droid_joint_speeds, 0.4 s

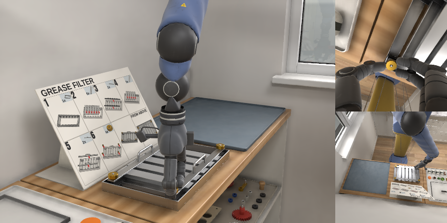R joints 107 -18 -129 103 -44 6 -88, 516 269 43, 1 0 -100, 45 -89 1, 22, tips 0 -23 158, 15 21 160, -15 22 160. Torso joints 846. Base. Camera 56 973 488, 54 -80 -28, -83 -56 -1

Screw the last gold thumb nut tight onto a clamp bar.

[0.13, -0.10, -0.13, 0.01, 0.21, 0.07, -1.01, 0.85, 0.000, 0.000, 0.000, 0.000, 0.000, 0.000, 0.000, 0.000, 0.000, -0.001, 0.000, 0.000, 0.000]
